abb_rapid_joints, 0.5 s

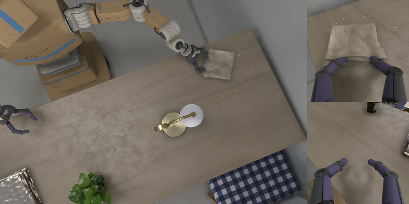R joints 130 44 -78 122 -72 1 -132, 486 -141 837, 56 44 -70, 62 -79 0, 50, tips 0 -33 146, 0 33 146. L joints 138 73 -113 59 -64 -26 -148, 488 789 767, 42 61 -67, 83 -56 1, 62, tips 0 39 146, 0 -40 146. Torso joints 169. Camera 772 382 1937, -16 6 -99, 37 93 0
T_ROB_R: MoveAbsJ [130.2,44.0,-78.3,122.0,-71.8,0.5,-132.2], vmax, fine, tool0;
T_ROB_R: g_MoveTo 49.8;
T_ROB_R: Set_thumb [0.0,-33.4,145.6];
T_ROB_R: Set_index [0.0,33.0,146.3];
T_ROB_L: MoveAbsJ [137.6,72.8,-113.1,59.2,-63.6,-25.8,-148.4], vmax, fine, tool0;
T_ROB_L: g_MoveTo 61.9;
T_ROB_L: Set_thumb [0.0,38.6,146.0];
T_ROB_L: Set_index [0.0,-39.9,146.4];
Set_torso [168.8];

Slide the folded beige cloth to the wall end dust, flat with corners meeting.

T_ROB_R: MoveAbsJ [130.3,44.0,-78.3,122.0,-71.8,0.6,-132.2], vmax, fine, tool0;
T_ROB_R: g_MoveTo 50.1;
T_ROB_R: Set_thumb [0.0,-33.6,145.6];
T_ROB_R: Set_index [0.0,32.7,146.1];
T_ROB_L: MoveAbsJ [132.6,64.5,-113.0,51.1,-65.3,-26.7,-140.0], vmax, fine, tool0;
T_ROB_L: g_MoveTo 60.6;
T_ROB_L: Set_thumb [0.0,39.5,145.7];
T_ROB_L: Set_index [0.0,-38.2,146.4];
